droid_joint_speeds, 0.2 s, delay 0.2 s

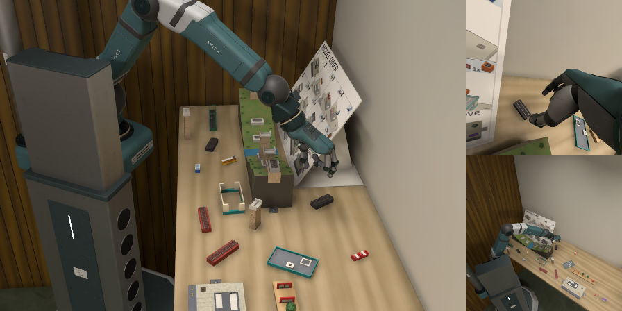R joints 90 25 101 16 16, 86 -607 118, 17 -3 -99, -22 -98 0, 33, tips 15 13 125, 15 80 126, 7 43 74. Torso joints 581. Base. Camera -1026 -845 867, 78 33 -54, 39 -92 1

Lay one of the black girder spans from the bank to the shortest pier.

[-0.02, 0.22, 0.03, -0.26, 0.04, 0.65, 0.000, 0.000, 0.000, 0.000, 0.000, 0.000, 0.000, 0.000, 0.000, 0.000, 0.000, 0.000, 0.00]
